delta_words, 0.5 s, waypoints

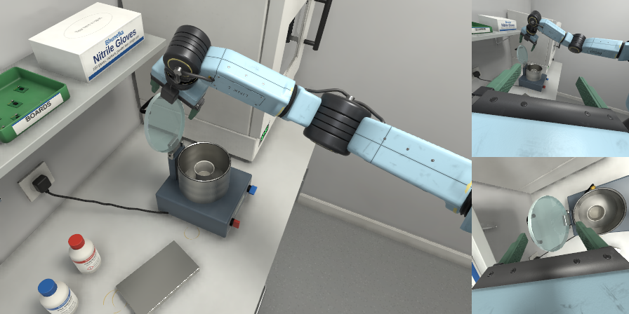R -111 473 609, -23 87 44, 84 41 -37, 96. L -50 367 41, 21 7 97, 98 4 -21, 110. Camera 1698, 6 73 68, 100 -8 0

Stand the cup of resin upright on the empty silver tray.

R right 15 down 7 near 4 ccw 7 tipright 3 close 14 L left 1
